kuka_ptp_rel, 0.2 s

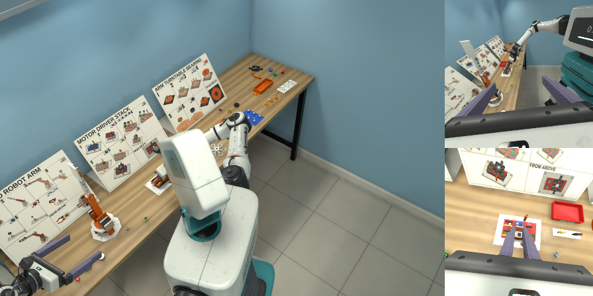R joints 74 81 -100 111 -133 53 71, 478 -461 55, 47 -19 -86, -38 -93 0, 19. L joints 63 41 -37 86 -55 90 -54, 464 96 359, -20 -89 -41, -98 20 4, 128. Torso joints 376. Base. Camera -179 499 1403, 23 -65 -72, -96 -29 -4

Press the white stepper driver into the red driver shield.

R: PTP_REL {A1 2.31, A2 -0.47, A3 -3.59, A4 -0.50, A5 -0.71, A6 -1.10, A7 1.11}
R: GRIP(10.3)
L: PTP_REL {A1 -0.17, A2 0.04, A3 -0.01, A4 0.07, A5 -0.04, A6 -0.07, A7 -0.13}
SET_torso({t1 1.3})
